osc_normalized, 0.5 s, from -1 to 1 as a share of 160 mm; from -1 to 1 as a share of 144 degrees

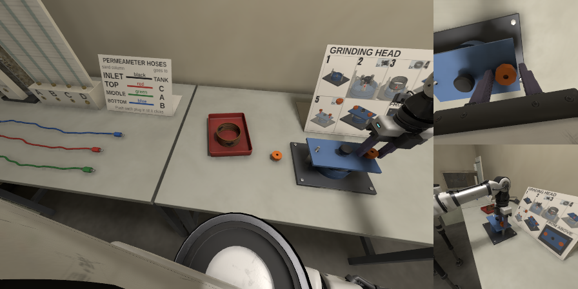R 642 -323 96, 0 0 -100, 19 -98 0, 46. Base. Camera 242 22 491, 59 18 -78, 29 -96 0

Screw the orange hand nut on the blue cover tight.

[0.002, 0.008, -0.005, -0.001, -0.001, 0.426, 0.16, 0.000, 0.000, 0.000]
